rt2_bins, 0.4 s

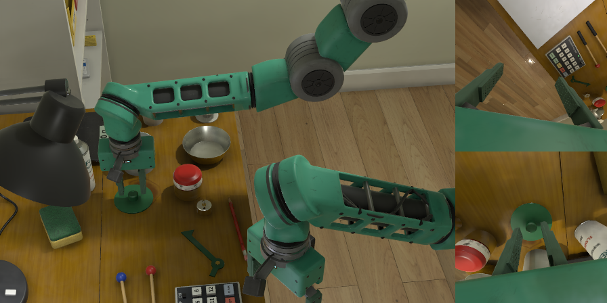R 402 -533 25, 0 0 -100, 80 -60 0, 36. L 476 -4 253, 0 0 -100, 0 -100 0, 104. Base. Camera 969 463 1205, -47 -56 -69, -76 65 -1

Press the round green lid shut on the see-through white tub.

0 128 128 115 128 128 128 227 128 128 128 128 128 128 0 128 128 128
